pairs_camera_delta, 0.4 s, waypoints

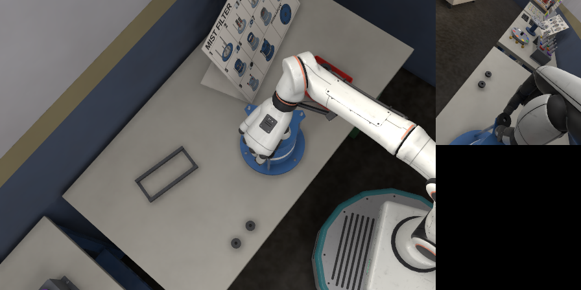R 143 19 1309, 9 30 95, -67 72 -17, 11, tips 22 45 176, 22 89 178, 9 64 89, -15 61 80, -31 59 72. Camera 2308, -9 -31 -95

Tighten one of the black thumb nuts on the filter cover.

position x=+1 y=+0 z=+1 rotation rx=-0.5 ry=+0.1 rz=-0.2 grip=+5 thumb thumb_x=+0 thumb_y=-4 thumb_z=+0 index index_x=+0 index_y=+4 index_z=+0 middle middle_x=+0 middle_y=+0 middle_z=+1 ring ring_x=+0 ring_y=+0 ring_z=+0 little little_x=+1 little_y=+0 little_z=+0
